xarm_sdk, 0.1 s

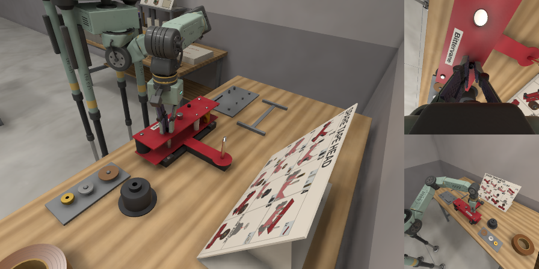R 707 -117 111, 0 0 -100, 83 56 0, 10. Base. Camera 1178 -444 522, -56 56 -61, 68 73 5
arm.set_servo_cartesian([707.3, -116.6, 111.3, 180.0, -0.3, 124.2])
arm.set_gripper_position(72)
base.move(0.0, 0.0, 0.0)

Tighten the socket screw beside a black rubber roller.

arm.set_servo_cartesian([707.2, -116.5, 111.3, 180.3, 0.1, 104.7])
arm.set_gripper_position(2)
